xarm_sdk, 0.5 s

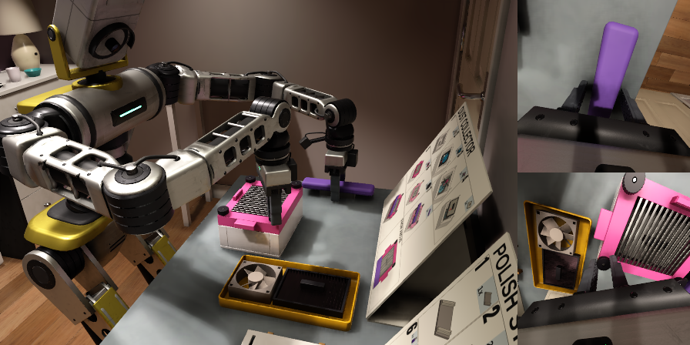R 439 -24 899, 0 0 -100, -52 86 0, 23. L 505 268 815, 0 0 -100, -1 100 0, 58. Base. Camera 710 -734 1351, -35 83 -43, 93 36 -6
right.set_servo_cartesian([438.5, -24.3, 898.9, 179.8, -0.1, -148.9])
right.set_gripper_position(175)
left.set_servo_cartesian([505.1, 268.2, 815.4, 180.0, -0.2, -179.5])
left.set_gripper_position(449)
base.move(0.0, 0.0, 0.0)

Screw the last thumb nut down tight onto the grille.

right.set_servo_cartesian([437.9, -25.1, 898.9, 179.8, -0.1, -194.2])
right.set_gripper_position(146)
base.move(-0.1, 0.0, 0.0)
